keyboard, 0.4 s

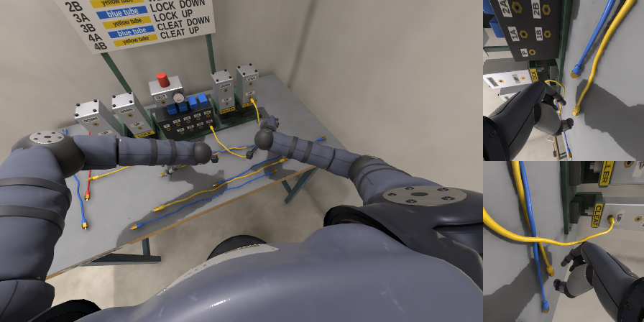R 161 561 503, 69 64 33, -43 -1 90, 18, tips 15 24 124, 15 70 126, 6 44 74, -10 40 66, -21 39 60. L -304 561 311, -67 64 -38, 50 0 -87, 18, tips 15 -24 125, 16 -70 126, 7 -43 74, -10 -40 66, -21 -39 60. Base. Camera 600, 0 85 53, 100 0 0

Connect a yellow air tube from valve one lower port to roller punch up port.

R> f20 s1 x1 L> f21 x1
